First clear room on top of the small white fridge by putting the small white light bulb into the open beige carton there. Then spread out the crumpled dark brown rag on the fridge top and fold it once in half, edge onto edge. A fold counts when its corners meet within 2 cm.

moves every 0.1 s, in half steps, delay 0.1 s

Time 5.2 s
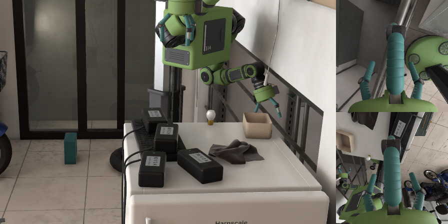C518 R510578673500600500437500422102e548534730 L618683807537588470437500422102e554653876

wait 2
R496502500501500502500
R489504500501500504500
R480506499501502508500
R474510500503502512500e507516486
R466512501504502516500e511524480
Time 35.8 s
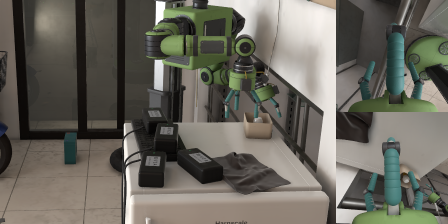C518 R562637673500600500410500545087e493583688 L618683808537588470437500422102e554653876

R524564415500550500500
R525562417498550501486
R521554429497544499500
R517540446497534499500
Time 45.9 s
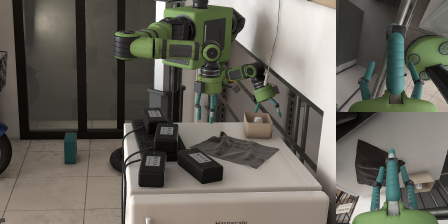C518 R537645690501600499491501600049e467586696 L618683807537588470437500422102e554653876

R504524490499628498496
R506524487501626497500
R506522487500626496500
R504524488500624496500
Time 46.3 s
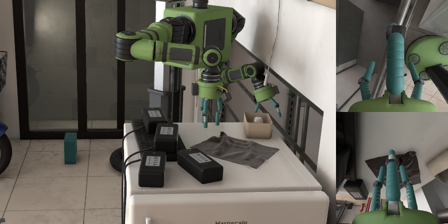C518 R538649688501600499552500585045e467587696 L618683807537588470437500422102e554653876

R505526491500616496500e504498499 Le500502500
R502538495501582497500
R503544497
R501536497500514500500
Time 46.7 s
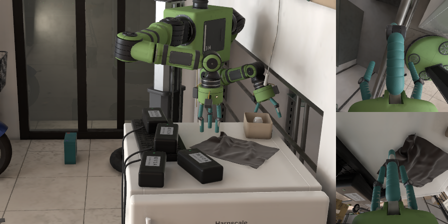C518 R538653687503600498594498535045e468587696 L618683807537588470437500422102e554653876

hold
R499506498
hold
hold
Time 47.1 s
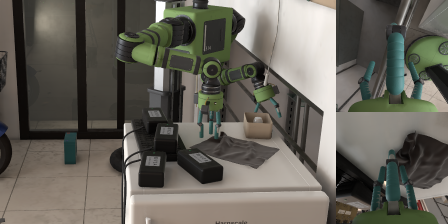C518 R539658686503600498596498529045e469588695 L618683807537588470437500422102e554653876

R499510503
R497520503
R495528504
R497526503
R498518501
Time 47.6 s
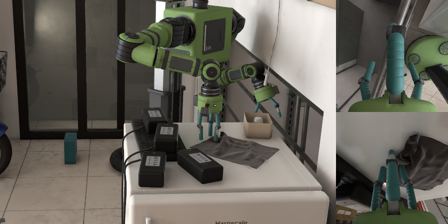C518 R538660687503600498595498530045e469588695 L618683807537588470437500422102e554653876

hold
hold
hold
R500508500500500500490
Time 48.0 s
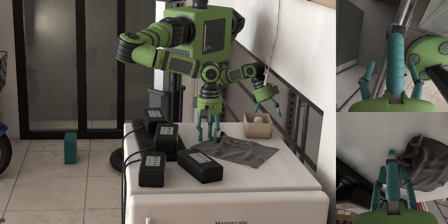C518 R538662687503600498595498530045e469588695 L618683808537588470437500422102e554653876

hold
R500508500500500500493
R501508497
R501508497500500500492
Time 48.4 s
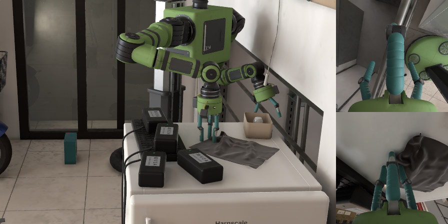C518 R538662687502600498595498530036e469588695 L618683808537588470437500422102e554653876

hold
R501508497499500498492
hold
R501508497500500500490
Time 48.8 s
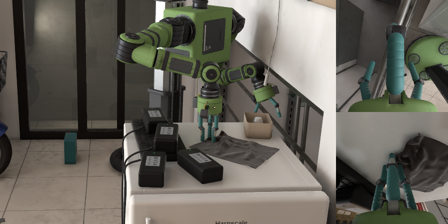C518 R538662687502600498595498530029e469588695 L618683808537588470437500422102e554653876

hold
hold
hold
hold
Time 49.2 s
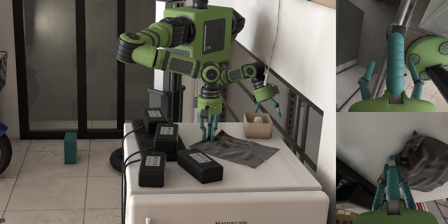C518 R538662687502600498595498530019e469588695 L618683808537588470437500422102e554653876

hold
hold
hold
hold
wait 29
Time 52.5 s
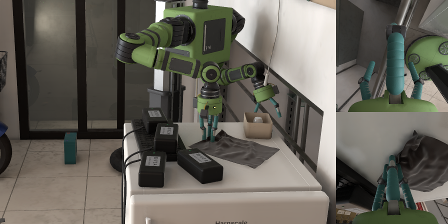C518 R538662687503600497595498530019e469588695 L618683808537588470437500422102e554653876

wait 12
R500508500500500500493
hold
R500510500
hold
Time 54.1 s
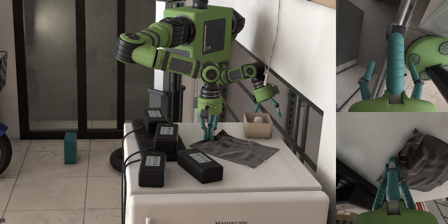C518 R538662687503600497595498530012e469588695 L618683808537588470437500422102e554653876

R496508501501500502495
R496510501
hold
hold
hold
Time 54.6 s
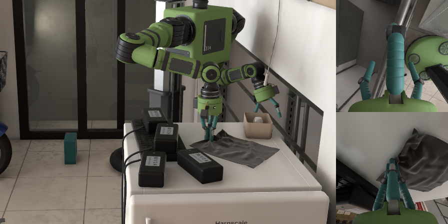C518 R538662687503600497595498530005e469588695 L618683808537588470437500422102e554653876

hold
R502492495503500503500
R511474489506500504500
R522456480506500504500
R531446475504500505497
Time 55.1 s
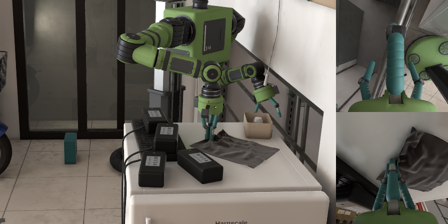C518 R539660686502600499595499530005e470588695 L618683807537588470437500422102e554653876

R536448471
R539452467
R539460467
R534468471
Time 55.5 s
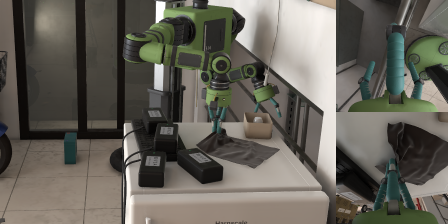C518 R546651680500600500595500530004e477587692 L618683807537588470437500422102e554653876

R522480480
hold
R503496497
hold
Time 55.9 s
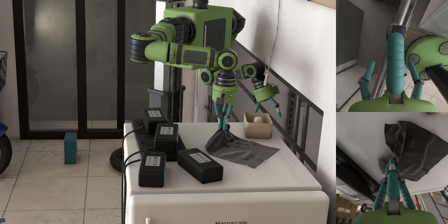C518 R548648678500600500595500530004e480587691 L618683807537588470437500422102e554653876

hold
hold
hold
hold
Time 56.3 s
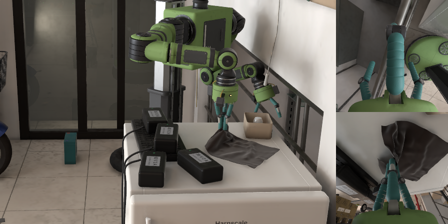C518 R549648678500600500595500530004e480587691 L618683807537588470437500422102e554653876

hold
hold
R507518495
R513534488
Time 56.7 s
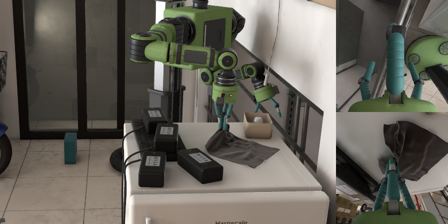C518 R549648678500600500595500530004e480587691 L618683807537588470437500422102e554653876

R517548484
R519548484
R513536488
hold
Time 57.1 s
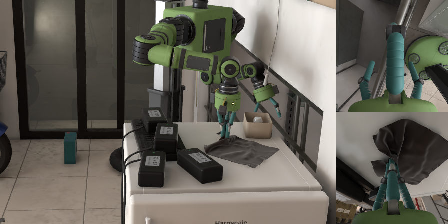C518 R552656675500600500595500530004e484589690 L618683807537588470437500422102e554653876

hold
hold
hold
hold
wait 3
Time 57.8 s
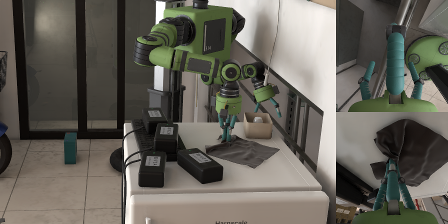C518 R552657675500600500595500530004e484589690 L618683807537588470437500422102e554653876

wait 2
R484504515
R468510528
R454516540
R450518542
R452516541
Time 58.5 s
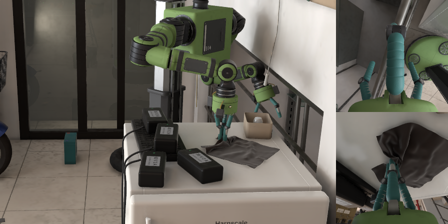C518 R548658679500600499595500530004e480589691 L618683807537588470437500422102e554653876

R455514538
R460514535
R463512532
R474508521
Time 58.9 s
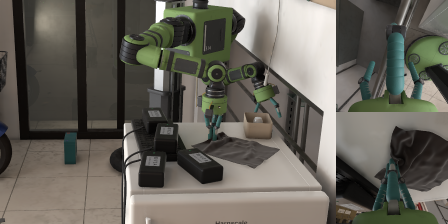C518 R540660685500600500595500530004e472589694 L618683807537588470437500422102e554653876

hold
hold
hold
hold
R500500500500500500534
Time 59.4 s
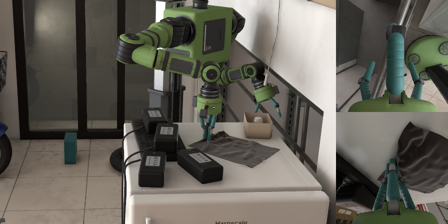C518 R537661688500600500595500530004e469589695 L618683807537588470437500422102e554653876

hold
hold
hold
hold
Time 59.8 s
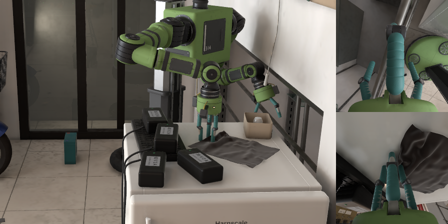C518 R537661688500600500595500530038e469589695 L618683807537588470437500422102e554653876

hold
R499482503
R495464504500500500503
R486442508
R477436512500500500506
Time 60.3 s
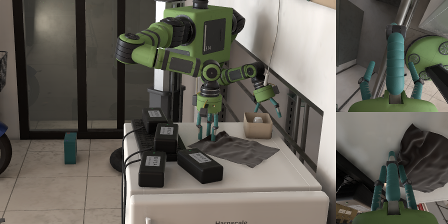C518 R537659688500600500595500530038e469588696 L618683807537588470437500422102e554653876

R471440514
R473454513
R482474509
R491488504
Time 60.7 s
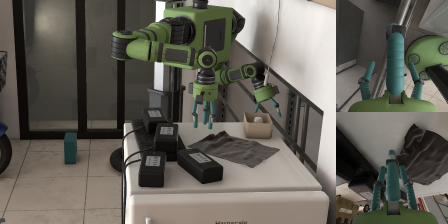C518 R532649690500600499595500530044e463586699 L618683808537588470437500422102e554653876

hold
hold
hold
R519500484501486502500
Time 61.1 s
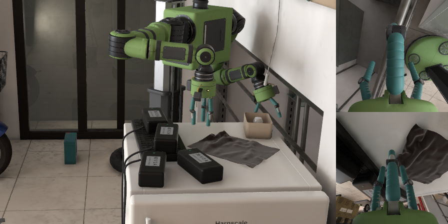C518 R531648691500600500595500530044e462586699 L618683807537588470437500422102e554653876

R539498469503470501500
R564496451503452501500e571500461
R576496442503442501500e582498458
R582494435503436501500e592498461
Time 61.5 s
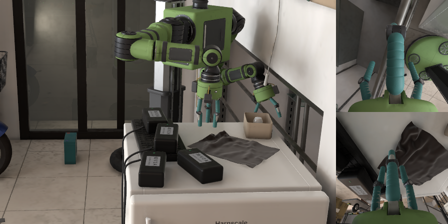C518 R540647684499600501587500550044e471586694 L618683807537588470437500422102e554652876

R582494435503436501500e594498465
R582492435503436501500
R584492434503436501500
R584494434503434501500
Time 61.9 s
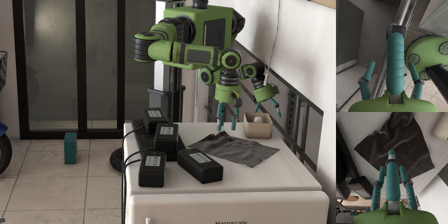C518 R553646673497600503563499578044e487586689 L618683807537588470437500422102e554653876

R584494434503434501500
R581498438503434501500
R579502438502438499500
R572510443502446499500
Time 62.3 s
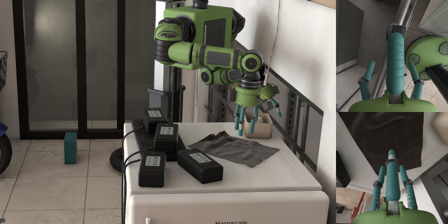C518 R567646662495600504530497595044e505586687 L618683807537588470437500422102e554653876

R567522447502458499500
R559538455500474500500
R553550459
R544556465
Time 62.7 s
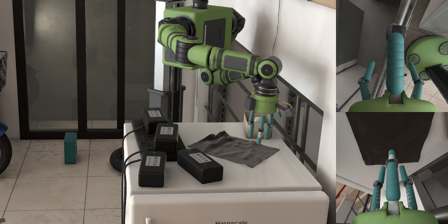C518 R576649655494600505511496599044e518588689 L618683807537588470437500422102e554653876

R536552471
R523536482
hold
R503506497
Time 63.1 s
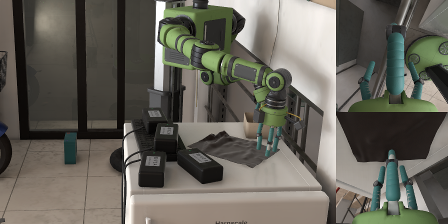C518 R582657651494600504511496599044e532592693 L618683807537588470437500422102e554653876

hold
hold
hold
R497512499
R496524500
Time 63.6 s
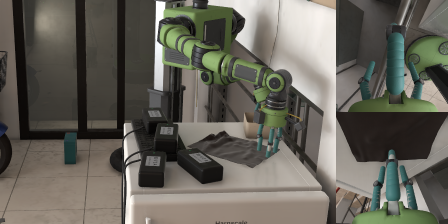C518 R582657651494600504511497599044e532592694 L618683807537588470437500422102e554653876

R496532500
R497530499
R500520500
hold
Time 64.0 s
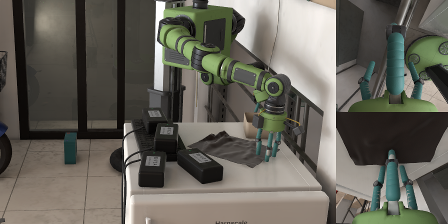C518 R582661651494600504511497599044e533595694 L618683807537588470437500422102e554653876

hold
hold
R500508500501500502491
hold
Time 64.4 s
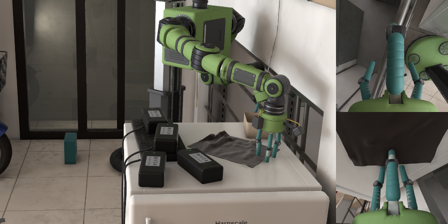C518 R582661651495600504511497599044e533595694 L618683808537588470437500422102e554653876

hold
hold
R500508500501500502491
hold
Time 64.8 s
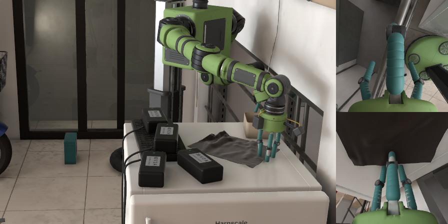C518 R582661651495600504511497599029e533595694 L618683808537588470437500422102e554653876

R497510499
hold
R497510499501500502492
hold
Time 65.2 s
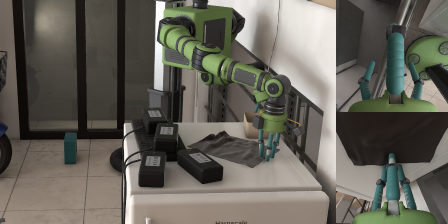C518 R582661651495600504511497599025e533595694 L618683808537588470437500422102e554653876

hold
hold
R496510500501500502490
hold
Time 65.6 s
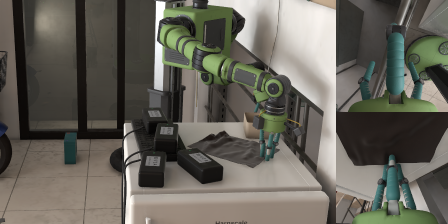C518 R582662651495600504511497599018e533595694 L618683808537588470437500422102e554653876

hold
hold
R497510499501500502495
hold
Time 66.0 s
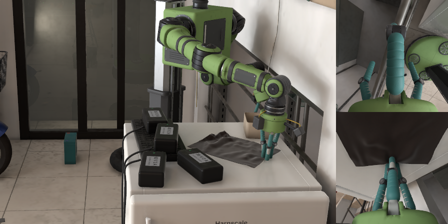C518 R582662651495600504511497599005e533595694 L618683808537588470437500422102e554653876

hold
hold
R497510499
R497510499500500500496
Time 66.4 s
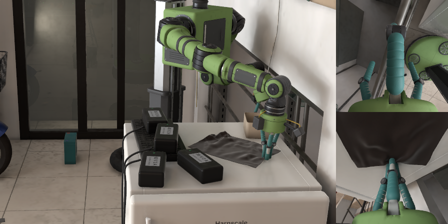C518 R582662651494600504511497599005e534595694 L618683808537588470437500422102e554653876

hold
hold
hold
hold
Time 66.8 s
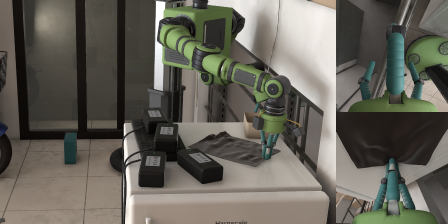C518 R582662651495600504511497599004e533595694 L618683808537588470437500422102e554653876

hold
hold
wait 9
R490492506499500496500
R480476515495500493500
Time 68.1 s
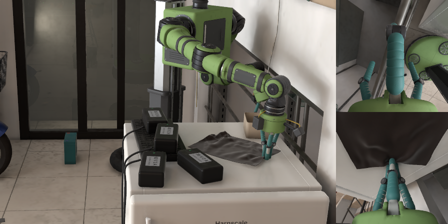C518 R582662651495600504511497599004e532595694 L618683808537588470437500422102e554653876

R467462524494500491500
R457454532494500491500
R452458541
R450464542
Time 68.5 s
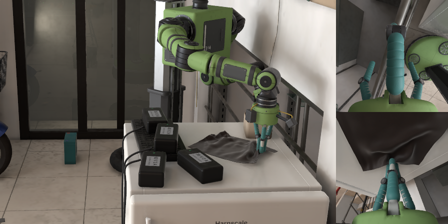C518 R576656654499600500510500599004e519592689 L618683807537588470437500422102e554653876

R454470540
R457476532
R472484522e461484499
R486492512
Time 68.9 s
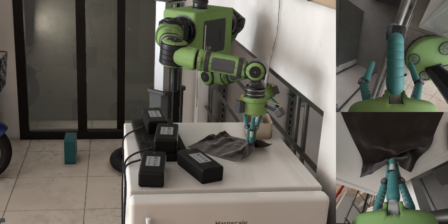C518 R568651661500600500510500599004e504589687 L618683807537588470437500422102e554653876

hold
hold
hold
hold
